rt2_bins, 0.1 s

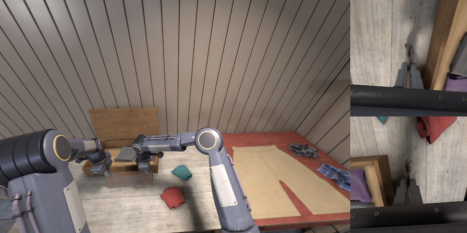R 457 124 159, 0 0 -100, -100 1 0, 6. L 458 347 158, 1 0 -100, 100 0 1, 6. Base. Camera 62 -5 796, 83 -6 -56, -8 -100 0

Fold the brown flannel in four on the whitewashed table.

0 132 128 127 128 128 128 238 132 128 127 128 128 128 239 128 128 128
